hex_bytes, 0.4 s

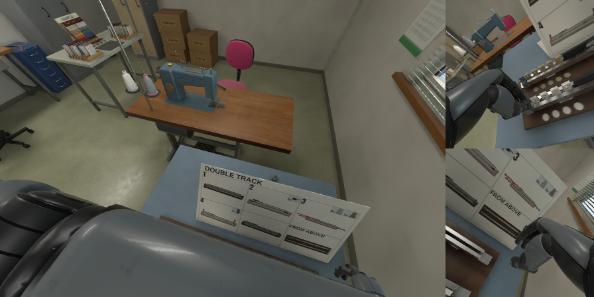R 368 616 -73, 0 100 0, 30 0 95, 29, tips 17 24 123, 26 69 125, 6 69 124, -13 40 67. L -289 671 26, 4 100 4, -12 5 -99, 0, tips 17 -37 123, 24 -54 125, 6 -53 124, -14 -43 56. Base. Camera 744, 0 81 59, 100 0 0

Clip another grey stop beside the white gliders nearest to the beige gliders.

800800800800800800B3080080080080080080080080080080080080081480D84D800800800FFF800800800800800800800800800800800800800800800
